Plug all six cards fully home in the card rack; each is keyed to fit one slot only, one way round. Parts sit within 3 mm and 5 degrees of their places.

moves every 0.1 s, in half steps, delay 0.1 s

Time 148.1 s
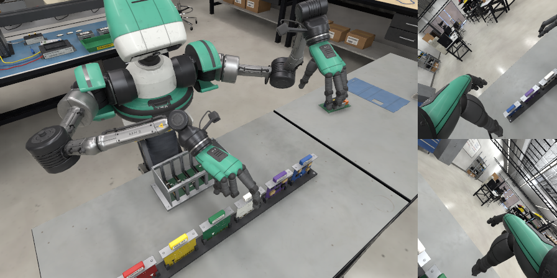C543 R513633342518593469575467443096t515488623i523606624m506606625r490540566l478539560e401613365 L574602406500600500457500590096t515512623i521394624m504394625r487393622l472396602e568623475

R464538516539532517500e511494502
R469530516531526514500e511494502
R474522515526522511500
R481514512518516509500
R488508509512510507500
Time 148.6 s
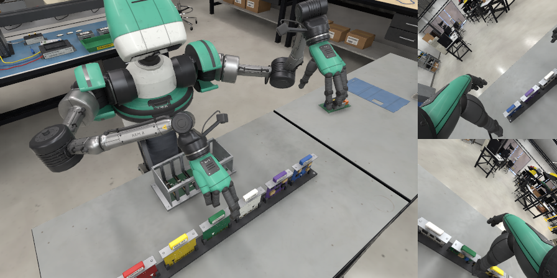C543 R504642347503600496560495420096t515488623i523606624m506606625r490540566l478539560e403612365 L574602406500600500457500590096t515512623i521394624m504394625r487393622l472396602e568623475

R494504506
hold
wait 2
R500500500t500505501i500492501m500495500
R500502500t500510501i500486501m500489500
R500506500502500501500t500511501i500486500m500488500
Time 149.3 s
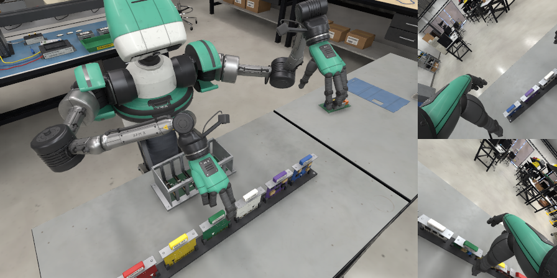C543 R503643348500600500557500418096t515489623i523603625m506605625r490540566l478539560e404612365 L574602406500600500457500590096t515512623i521394624m504394625r487393622l472396602e568623475

R498510499t500513500i501489500m500488500
R499514502t500512500i501488500m500488500
R499518502t500512500i500487500m500488500
R499520502t500513500i500488500m500488500
R500520500t500511500m500488500
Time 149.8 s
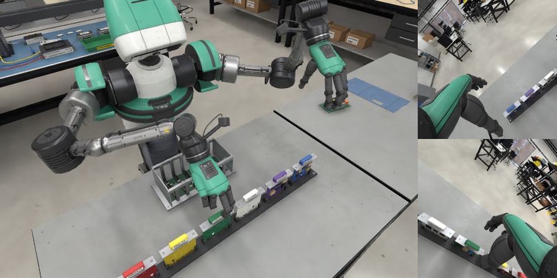C543 R503646348500600500557501418059t515509624i524580625m506585625r490540566l478539560e404614365 L574602406500600500457500590096t515512623i521394624m504394625r487393622l472396602e568623475

R500522500t500510500i500495500m500489500
R500524500t500502500i500496500m500495500
R498526499t500503500m500497500
R498526499t500501500i500499500
R498526499t500510498i499496499m500494498r500500498l501500498e494506499
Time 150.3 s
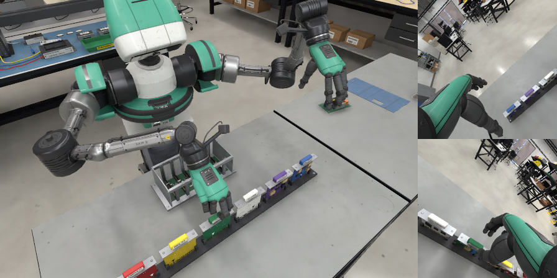C543 R503652348500600500557501418036t515520624i524571625m506571625r490540566l478539560e404617365 L574602406500600500457500590096t515512623i521394624m504394625r487393622l472396602e568623475

R499526502t500501500i500499500m500499500r500499500l501500500
R499526502t500500501i500501500m500501500r500500501
R499524502t500498501r500500501
R500524500
R500522500
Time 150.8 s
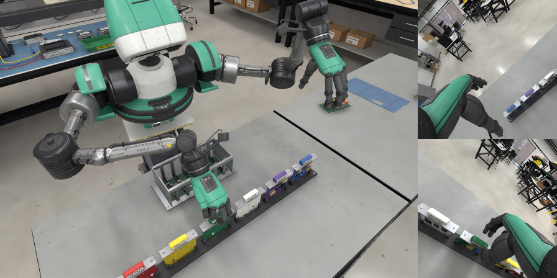C543 R502659348500600500557501418032t515523625i524570625m506570625r490540566l479539560e403619365 L574602405500600500457500590096t515512623i521394624m504394625r487393622l472396602e568623475

R500520500
R499518502
R499516502
R499512502
R500508500
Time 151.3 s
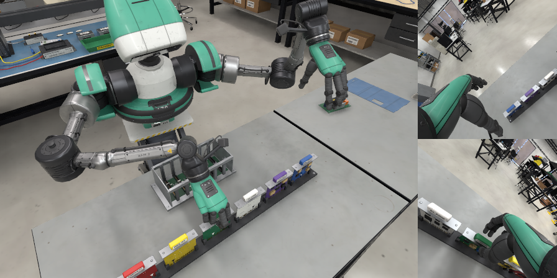C543 R502664348500600500557501418032t515524625i524571625m506570625r490540566l479539560e402621365 L574602405500600500457500590096t515512623i521394624m504394625r487393622l472396602e568623475

R500506500
hold
hold
hold
Rt500506500i500496500m500496500
hold
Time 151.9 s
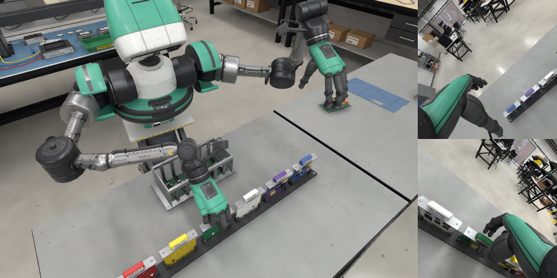C543 R502665348500600500557500418032t515524625i524571625m506570625r490540566l479539560e402622365 L574602406500600500457500590096t515512623i521394624m504394625r487393622l472396602e568623475

Rt500506500i500496500m500496500
Rt500505500i500496500m500496500
Rt500504500i500496500m500496500
Rt500505500i500496500m500496500
Rt500505500i500496500m500496500
